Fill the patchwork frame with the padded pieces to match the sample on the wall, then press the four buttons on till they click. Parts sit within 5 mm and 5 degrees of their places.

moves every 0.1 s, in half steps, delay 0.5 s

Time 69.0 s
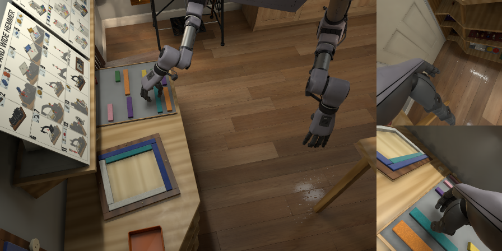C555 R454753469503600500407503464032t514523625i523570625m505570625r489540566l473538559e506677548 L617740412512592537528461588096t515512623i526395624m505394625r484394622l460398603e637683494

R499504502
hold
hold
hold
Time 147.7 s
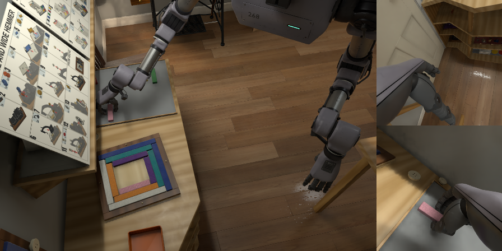C555 R402762456500600500402500478032t515523625i523571625m505570625r489540566l473538559e482677508 L609740368518592534543462582096t515512623i526395624m505394625r484394622l460398603e644683444

Ri500496500m500495500
Rt500503500i500496500m500495500
Rt500504500i500496500m500500501
R500496500t500499500i500496500m500501500
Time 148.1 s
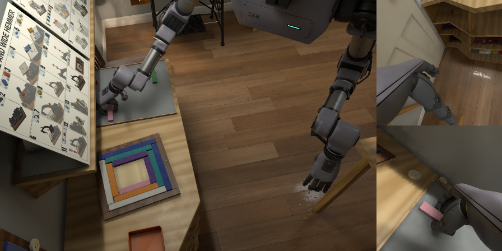C555 R402763455500600500402500478030t515525624i523571625m505570625r489540566l473538559e482677507 L609740368518592534543462582096t515512623i526395624m505394625r484394622l460398603e644683444

R501476498t501503499i500500499m500498499
R503454491t501506498i500499499m500496498r500500498l500500498
R513452458499498504500m500496499r500500497
R525460420497496509500t500505499i500498500r500500497l500500497
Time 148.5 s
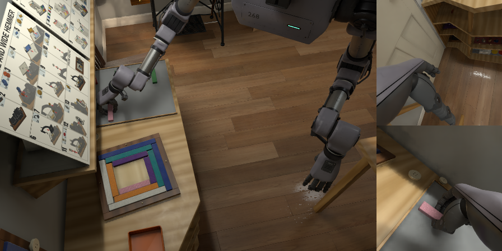C555 R402763455500600500402500478022t515528625i522566625m505565626r489540566l473538559e482677507 L609740368518592534543462582096t515512623i526395624m505394625r484394622l460398603e644683444

R533478397498494512500r500500497
R533494397498494512500r500500497l500500498
R533500397498494512500l500501498
R533502397496494511500
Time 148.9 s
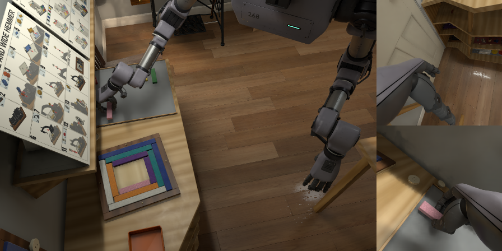C555 R402756454499600500402499478021t515529624i522566625m505565625r489540565l473538558e481675511 L609740368518592534543461582096t515512623i526395624m505394625r484394622l460398603e644683444

R532502393496494511500
R532500393496494511500
R533500395496494511500
R533502397496494511500
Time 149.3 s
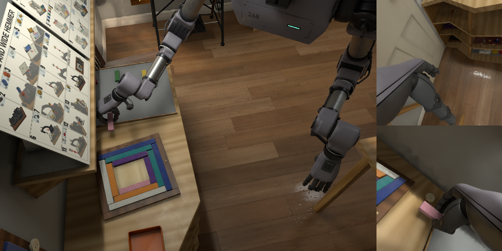C555 R409752432491600498404490474021t515529624i522566625m505564626r489540561l473538556e488683501 L609740368518592534543462582096t515512623i526395624m505394625r484394622l460398603e644683444

R533500397496494511500
R532500399496494511500
R529504408496494511500
R524508421495496509500
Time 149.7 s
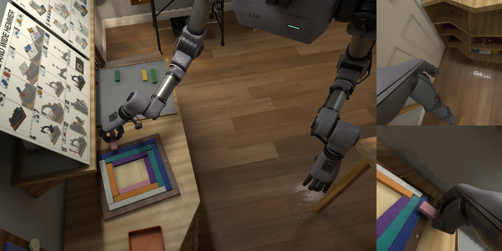C555 R416752408482598495406481470021t515529624i522565625m505564626r489540560l473539555e497690482 L609740368518592534543462582096t515512623i526395624m505394625r484394622l460398603e644683444

R517510442496498505500
R512510460499498504500
R507508479499498504500
R503508491
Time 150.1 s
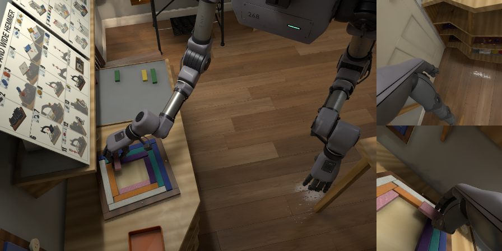C555 R423752385474596491410472467021t515529624i522565625m505564626r489540560l473539555e504692463 L609740367518592534543462582096t515512623i526395624m505394625r484394622l460398603e644683444

hold
hold
hold
hold
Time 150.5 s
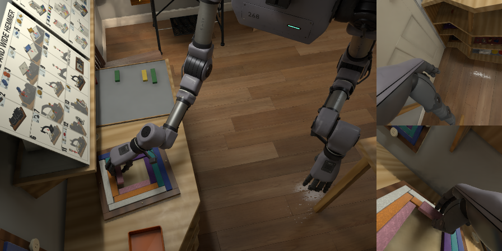C555 R426754374470595489412468466021t515529624i522565625m505564626r489540560l473539555e505691452 L609740367518592534543462582096t515512623i526395624m505394625r484394622l460398603e644683444

R499504502502498501500
R501508503504496501500
R501514503
R500518500
R498520499
